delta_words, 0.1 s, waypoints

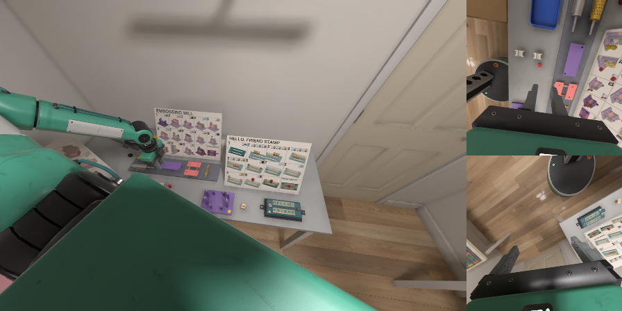R 530 331 37, 0 100 0, -88 0 48, 110. L -356 623 440, 0 100 0, 16 0 99, 27. Base. Head 29 52. Camera 825, 0 78 62, 100 0 0

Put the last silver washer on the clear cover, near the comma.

R right 0 tipaway 0 L left 27 down 5 away 12 ccw 2 close 1 B500500500 E498500
